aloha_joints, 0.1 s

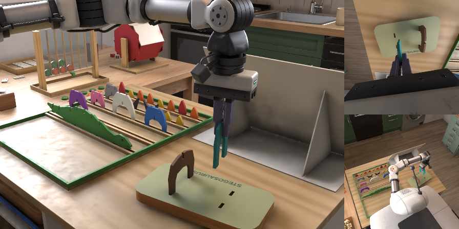R joints 16 96 89 80 84 92 73, 568 -492 175, -1 1 -100, -19 98 1, 6. Torso joints 649. Base. Camera -56 -838 487, 74 56 -37, 60 -80 0
[0.278, 1.668, 1.559, 1.402, 1.468, 1.606, 1.267, 0.05, 0.649, 0.000, 0.000, 0.000]

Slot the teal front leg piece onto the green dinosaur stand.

[0.335, 1.624, 1.597, 1.356, 1.511, 1.559, 1.339, 0.00, 0.649, 0.000, 0.000, 0.000]
